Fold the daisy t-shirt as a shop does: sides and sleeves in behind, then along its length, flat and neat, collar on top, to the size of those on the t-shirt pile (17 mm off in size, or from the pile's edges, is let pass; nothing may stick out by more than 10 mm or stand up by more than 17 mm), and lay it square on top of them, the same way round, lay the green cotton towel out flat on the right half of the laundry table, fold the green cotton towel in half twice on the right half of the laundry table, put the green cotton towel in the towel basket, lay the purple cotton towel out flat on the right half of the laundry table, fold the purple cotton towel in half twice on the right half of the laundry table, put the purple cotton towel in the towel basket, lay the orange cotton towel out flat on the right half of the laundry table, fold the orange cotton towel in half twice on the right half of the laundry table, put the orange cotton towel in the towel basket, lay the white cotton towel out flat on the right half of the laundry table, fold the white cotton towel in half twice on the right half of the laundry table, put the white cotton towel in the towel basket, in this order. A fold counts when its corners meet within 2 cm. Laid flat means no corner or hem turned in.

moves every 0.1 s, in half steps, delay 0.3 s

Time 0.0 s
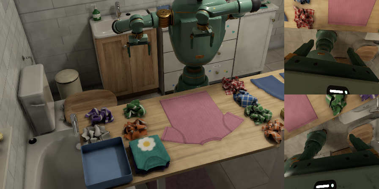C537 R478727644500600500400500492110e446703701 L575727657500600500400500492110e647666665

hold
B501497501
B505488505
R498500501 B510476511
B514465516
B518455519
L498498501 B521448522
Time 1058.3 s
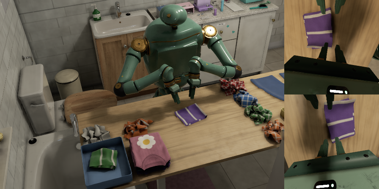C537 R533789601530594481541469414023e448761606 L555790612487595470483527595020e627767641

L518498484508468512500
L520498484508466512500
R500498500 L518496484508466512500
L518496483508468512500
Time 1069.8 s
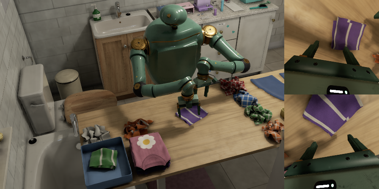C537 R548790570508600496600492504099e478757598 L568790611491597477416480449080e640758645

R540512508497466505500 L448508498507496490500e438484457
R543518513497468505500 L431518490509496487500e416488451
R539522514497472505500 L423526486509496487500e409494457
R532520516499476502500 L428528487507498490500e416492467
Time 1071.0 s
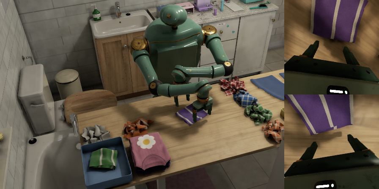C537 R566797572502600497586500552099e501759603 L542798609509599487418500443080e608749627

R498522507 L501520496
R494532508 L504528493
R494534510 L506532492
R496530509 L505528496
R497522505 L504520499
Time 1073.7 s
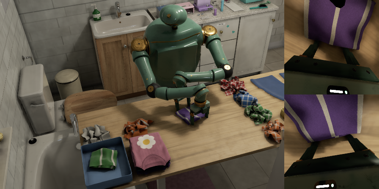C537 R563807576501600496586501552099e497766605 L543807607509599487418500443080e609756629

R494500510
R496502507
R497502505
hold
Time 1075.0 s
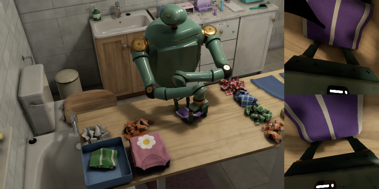C537 R562807579501600496586501552099e495768606 L542807608509599487418500443080e608757629

R503496497 L501470518
R505490495 L506466515
R507484494 L511466511
R503482495499506498500 L517470510501510502500
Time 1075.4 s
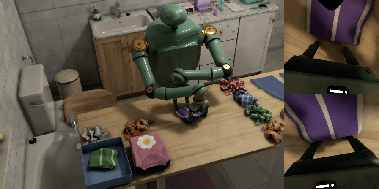C537 R562807579501600496586501552099e495768606 L541804612509599487418500443080e607755628

R498482494499516498500 L525474508501520502500
R492478492499522498500 L538478508499528502500e546506516
R483474492500524500500 L553478510499530502500e561512525
R479472491500524500500 L563478516499530502500e570508528
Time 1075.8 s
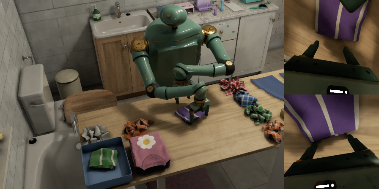C537 R563804577502600496587500549099e496766605 L544797614507599486415499447080e611749627

R476470490499522498500 L565476517499528502500e571504532
R478468489499520498500 L567478517499526502500e573504540
R479470491500518500500 L566482519498524501500e568504543
R484478494500514500500 L554488516500518500500
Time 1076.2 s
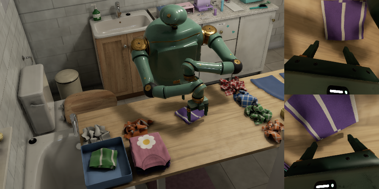C537 R559799575502600496595499533099e493763603 L555792616502599483406496467080e623750632

R486484496500510500500 L538492510500512500500
L518496503500506500500
R496496501500502500500
hold
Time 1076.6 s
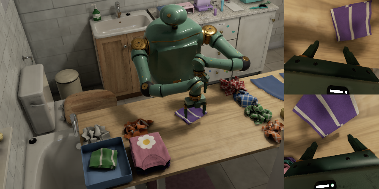C537 R555793574502600495598499521099e489759600 L568789619497598483402494483080e638751640

hold
hold
R493496506497506497460 L500500500501500502460
R484492511496516495460 L499500498499502504460
R476490517495524491460 L500500494498502509460
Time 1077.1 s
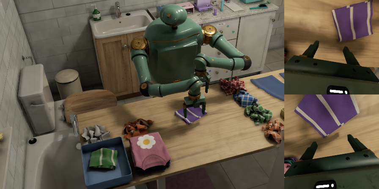C537 R555793573502600495598499519099e488758599 L569788619497598483401494484080e640751642

R473490522493528490477 L500502492497502511460
R472492526492532488500 L502502491497504511500
R472492526494532487500 L499500490499504511500
R474494526494532487500e458510506 L499500488499502511500
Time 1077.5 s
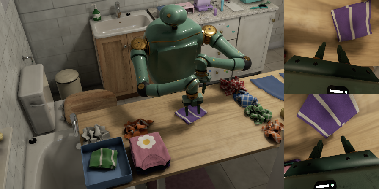C537 R552791575506600492599495509059e482758599 L569788619493598482402491485038e641753644

R478496525493532490500e464510506 L498500486497502511500
R480496524493532490500 L501500487497504511500
R483496528492532488500 L503500487497504511500e502528520
R485498529494530487500 L500502485497502511500
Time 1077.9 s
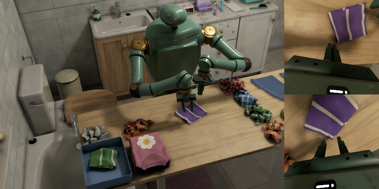C537 R546790581512598484598485486036e472760600 L569789616485597482402482488004e643758648

R490500532494530485500 L499504482497502511500
R492502538495530483500 L500508477499502511500
R495504543497528480500 L499508475499504511500
R499508548495528481500 L499510473497504511500
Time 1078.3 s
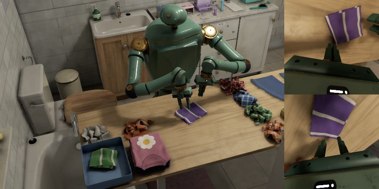C537 R542789586517595475590475465036e465761601 L569789613476595480404474490004e643764652

R502512551495526481500e496528516 L498512471497502511500
R502516551497526480500e499534519 L498514469497502511500
R500516546497528480500e500532521 L496514472497504511500
R501514539495528481500 L495514476499504513500
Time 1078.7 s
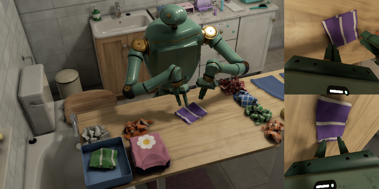C537 R541790595523591467576462448036e461764603 L569791608468593480406466493004e643769655

R504514528495526481500 L495512481499502511500
R504518515498520486500 L493516481498502509500
R504522505500512494500 L489520484e480524503
R502526499 L488522487499500502500
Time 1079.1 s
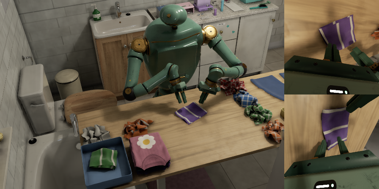C537 R542793605529586458558449436036e461771607 L568794602459589480409458496004e640774657

R501528496502500501500 L489526489
R502524493 L492524492
R504520493502500501500 L495524495
R505516495 L498518499
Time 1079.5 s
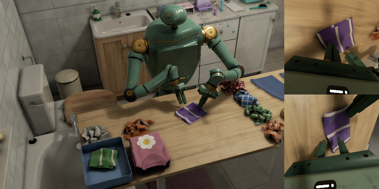C537 R543799607530584454547446431036e461777611 L566799598455587480411454497004e635779658

R503512497 L498514499
R502506499 L498510499
R502502499 L498506501
hold
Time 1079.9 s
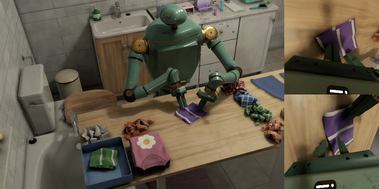C537 R543803605529585456548447430036e460777612 L565804597455587480411454497004e634781659

hold
hold
hold
hold
R503504495
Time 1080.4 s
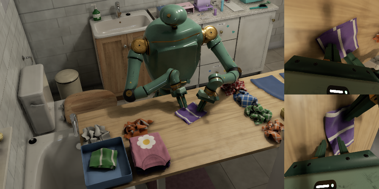C537 R544803605529585456548447430036e460777612 L565805596455587480411454497004e634781659

R504504493498500499500
R507504488495500497500
R510502485495500495500
R512502482490502493500
R514502482487502491500
R511502487487500491500
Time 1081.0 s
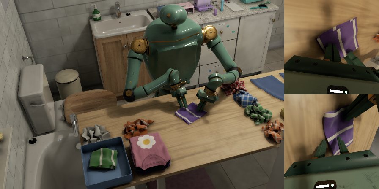C537 R544803604530584455548446431036e460777612 L565805597456587480411454497004e634781659

R509504487490500493500 L499502498
hold
hold
hold
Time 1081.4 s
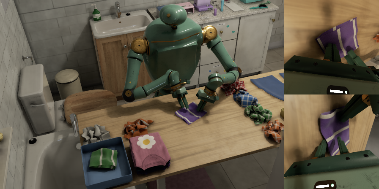C537 R546803602534579449545439435037e459778613 L565805597456587480411454497004e634781659

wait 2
R501500496495500497500
R495496497492500494500
R488496493492502494500
R480496489492502494500
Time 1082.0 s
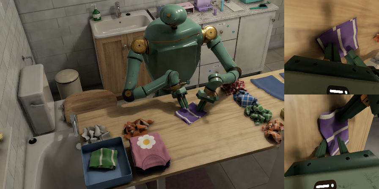C537 R546803601535578448545438436036e459778613 L565805597455587480411454497004e633781659

R481496485495500495500
R482496480495498497500
R482496480495500497500
R483498484495500495500
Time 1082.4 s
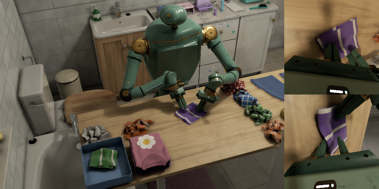C537 R543802599537574444542433439036e454778614 L565805596455587480411454497004e634781659

R498498492495500497500
R515500502498500499500
R525500509
R524500512498500499500
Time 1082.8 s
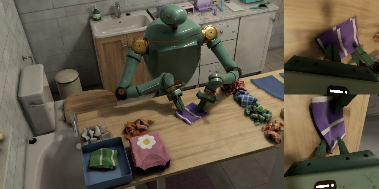C537 R539802595539571441540429442036e448775615 L565805596455587480411454497004e633781659

R522498512
R522498512
R517500510
R512500507
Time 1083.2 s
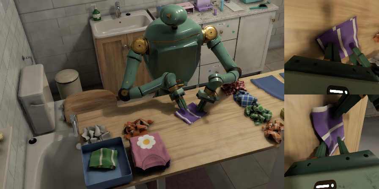C537 R544802597540570440540428443036e452778615 L565805596455587480411454497004e633781659

R505500505
hold
hold
hold
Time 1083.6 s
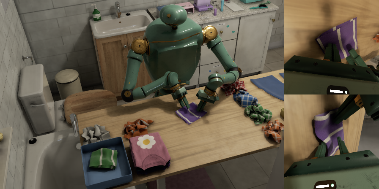C537 R548802599540570440540428443036e457780615 L565805596455587480411454497004e633781659

hold
R497500497
R492500492
R488502487
R486502485498500499500
R483500484
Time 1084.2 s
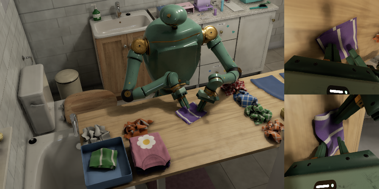C537 R547802599540570440540428443036e457780615 L565805596455587480411454497004e633781659

R484502482498500499500
R495500489
R510500499498500499500
R520500505
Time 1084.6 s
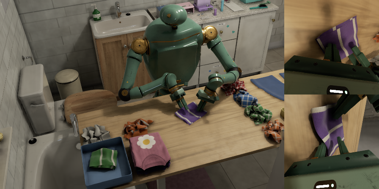C537 R544802596541569440539427444036e453778615 L565805596455587480411454497004e633781659

R522500511498500499500
R519500509
R514500506
R509500502
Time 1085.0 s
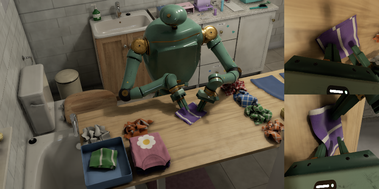C537 R547802596541567439538426445036e454779615 L565805596455587480411454497004e633781659

hold
hold
hold
hold
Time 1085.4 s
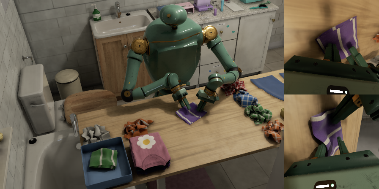C537 R548802597541567438538426445036e456780615 L565805596455587480411454497004e633781659

R501502502500500500495
R499504502
R497502505500500500495
R497502505
R497502503500500500495
R497502503
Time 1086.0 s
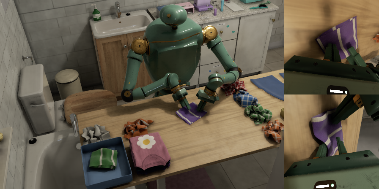C537 R548802597541567438538426445031e456780616 L565805596455587480411454497003e633781659

R497504505500500500495
R497504505
R499504502500500500495
R499502502
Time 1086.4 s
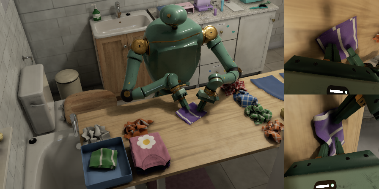C537 R548803598541567439538426445021e456780616 L565805596455587480411454497004e633781659

R497502503500500500497
R497502505
R499502502500500500497
hold
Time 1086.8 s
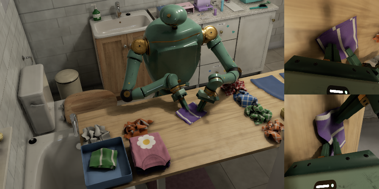C537 R547804598541567439538426445011e455781617 L565805596455587480411454497004e633781659

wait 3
R501500502500500500505
hold
hold
R500500500
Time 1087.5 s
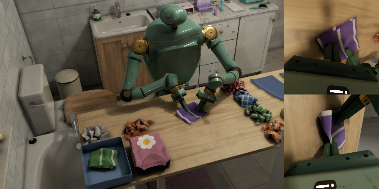C537 R547804599541567438538426445004e455781617 L565805596455587480411454497004e633781659

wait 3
L504494501
L507484502
R500498500 L511474503
R499496498e502494493 L514468506498504499500
R503488495502502501500e509492489 L527462509494512493500
R505478495505502503500 L539456514493520490500
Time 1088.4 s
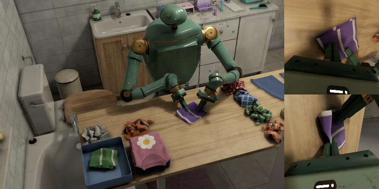C537 R547804599541567438538426445004e455781617 L566803597455587480411454497004e635780659

R505472495505502505500 L547452518490522488500
R505468495504502505500 L547452520491520490500
R504466493505504503500 L547450520493520490500e535464507
R504464491507504502500 L543448519493522490500
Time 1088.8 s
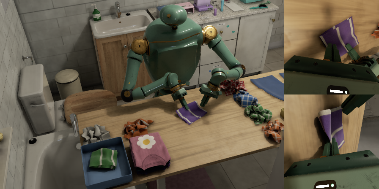C537 R548802598540569439538427443004e457780615 L571796598458588480410458506004e640775658

R502460485507506504500 L538450518493522490500
R503456481506506507500 L538452518491520490500
R506452478508506506500 L540452518491520490500
R508446477507508504500 L539452520493522490500
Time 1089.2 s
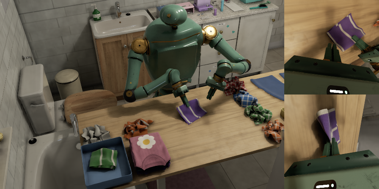C537 R548795596537572442539431439003e461778613 L581785602461590480409466522004e648767660

R507446473507508504500 L534456517493524490500
R505446472507508504500 L527460515491524490500e516474504
R495446468507510504500 L520464511492522492500e509482502
R485448467505510503500 L516470506495520495500
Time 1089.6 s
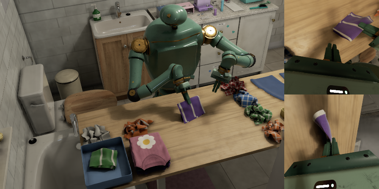C537 R550785591532577444538436434003e468773608 L590775606465591480411474538004e655758662

R473446464505510503500 L513476503495520497500
R467450464505510503500 L511480503495518497500
R463452463505510503500 L511482501495518495500
R459456464505510503500 L509484502495518495500
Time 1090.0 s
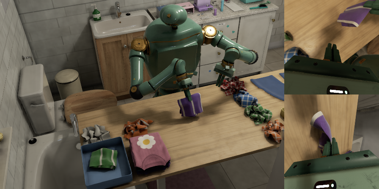C537 R549773585526580446535440428003e472763601 L595767608467592480418482554004e657754662

R452458463502510501500 L507484504495520495500
R447460461502510501500e462472498 L508482506495520497500
R442462462502510501500e459478501 L507482504493520498500
R435464462502510499500 L509484502493520498500
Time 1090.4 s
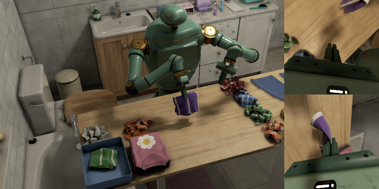C537 R541763577520583447531444424003e466752597 L597763609466592481426486565004e658751662

R433470461500512500500 L507486502495520495500
R437474460501510502500 L505486503495518495500
R450480468501508502500 L503490503497514497500
R465486479500506500500 L502494501498510499500
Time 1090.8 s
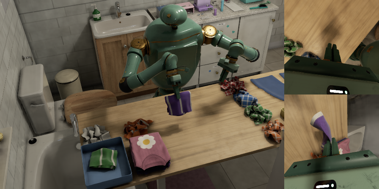C537 R528755569517583447526445421003e457746597 L599760609465592482436491577004e659750663

R481492491
hold
hold
hold
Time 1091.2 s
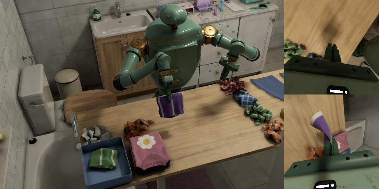C537 R517751562513584447521445419003e450744599 L600758609466592483445495583004e659749662

hold
hold
hold
hold
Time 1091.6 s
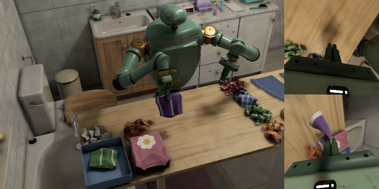C537 R517751561513584447521445419003e449744599 L600758609465592483445495584004e659749662

hold
hold
hold
hold
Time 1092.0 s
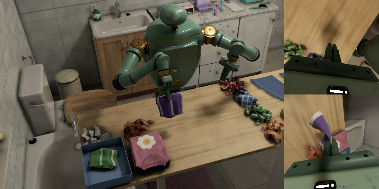C537 R517751561513584447521445419003e449744599 L600758609465592483445495584004e659749662

hold
hold
B504500500
B509500500
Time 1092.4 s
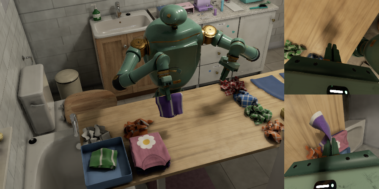C537 R517751561513584447521445419003e449744599 L600758609465592483445495584004e659749662

B514500500
B517500500
B518501500
B517501500
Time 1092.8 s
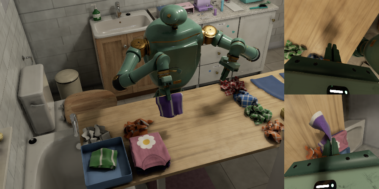C537 R517751560513584447521445419003e449744598 L600758608466592483445495584004e659749660

L501498502 B513500500
B509500501
hold
hold
